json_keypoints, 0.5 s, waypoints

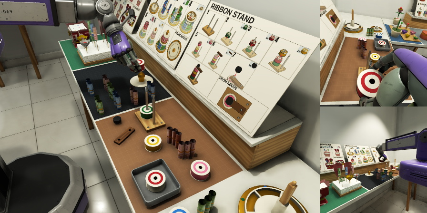R 641 -192 191, 45 -12 -89, -26 -97 0, 53, tips 15 12 122, 24 81 123, 6 79 124, -9 30 71, -18 31 64. Base. Camera 444 -988 616, 27 74 -61, 94 -35 0
{"arm": {"points": [587.0, -177.9, 297.1, 650.1, -156.4, 190.8, 631.2, -227.1, 190.5], "thumb": [15.1, 11.9, 122.4], "index": [23.9, 80.8, 123.0], "middle": [6.2, 79.2, 123.5], "ring": [-8.7, 30.3, 71.4], "little": [-17.7, 31.2, 63.5]}, "base": [0.0, 0.0, 0.000]}

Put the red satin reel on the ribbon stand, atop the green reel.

{"arm": {"points": [591.0, -272.9, 284.3, 653.0, -262.9, 178.0, 635.1, -317.5, 178.0], "thumb": [15.1, 17.1, 121.4], "index": [23.1, 79.0, 123.0], "middle": [6.2, 74.4, 122.6], "ring": [-8.7, 29.3, 69.7], "little": [-17.0, 31.6, 64.2]}, "base": [0.0, -0.1, 0.000]}
